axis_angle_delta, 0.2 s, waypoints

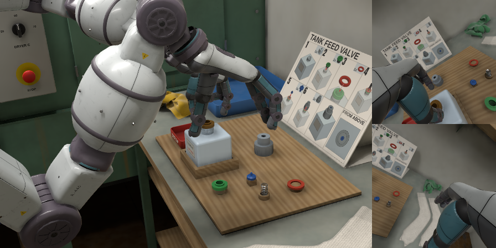R 601 -33 324, 1 0 -100, 100 0 1, 119, tips 21 -13 152, 30 130 154, 6 130 155. L 639 345 181, 0 -1 -100, -99 -16 0, 34, tips 21 -20 153, 22 -96 155, 9 -54 93. Base. Camera 388 -864 732, 13 89 -43, 98 -18 -7

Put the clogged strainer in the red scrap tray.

right position: 0.0 0.0 0.0; rotation: -0.38 -0.92 0.05 0.2
left position: -0.7 1.6 -0.2; rotation: 0.15 0.99 0.04 0.4; gripper: 3.4; thumb: 0.0 0.0 0.0; index: 0.0 0.0 0.0; middle: 0.0 0.0 0.0
base: 0.0 0.0 0.0
